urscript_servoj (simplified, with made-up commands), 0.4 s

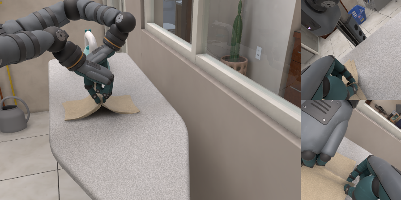R joints 103 -8 -93 80 78 -60 55, 406 223 934, -8 7 -99, 74 67 -1, 0, tips 16 39 123, 18 54 124, 7 45 63, -10 43 56, -22 42 51. L joints -45 113 43 92 138 -103 -117, 322 314 934, 0 1 -100, 73 69 1, 0, tips 16 -40 123, 17 -54 124, 7 -45 63, -10 -43 56, -22 -42 51. Torso joints 636. Camera 902 -404 1304, -42 80 -43, 89 46 -1
right: servoj([1.7936, -0.1360, -1.6181, 1.4019, 1.3571, -1.0388, 0.9626])
right: rq_move(255)
right: set_thumb([0.016, 0.039, 0.123])
right: set_index([0.018, 0.054, 0.124])
right: set_middle([0.007, 0.045, 0.063])
right: set_ring([-0.010, 0.043, 0.056])
right: set_little([-0.022, 0.042, 0.051])
left: servoj([-0.7882, 1.9805, 0.7425, 1.5991, 2.4081, -1.7897, -2.0457])
left: rq_move(255)
left: set_thumb([0.016, -0.040, 0.123])
left: set_index([0.017, -0.054, 0.124])
left: set_middle([0.007, -0.045, 0.063])
left: set_ring([-0.010, -0.043, 0.056])
left: set_little([-0.022, -0.042, 0.051])
set_torso([0.636])

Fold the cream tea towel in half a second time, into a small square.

right: servoj([1.8575, -0.1265, -1.5934, 1.4039, 1.2502, -1.0097, 0.9950])
right: set_thumb([0.017, 0.052, 0.118])
right: set_index([0.019, 0.043, 0.119])
left: servoj([-0.7229, 2.0633, 0.7798, 1.5030, 2.4035, -1.8485, -2.0376])
left: set_thumb([0.017, -0.052, 0.119])
left: set_index([0.019, -0.042, 0.119])
left: set_little([-0.021, -0.042, 0.052])
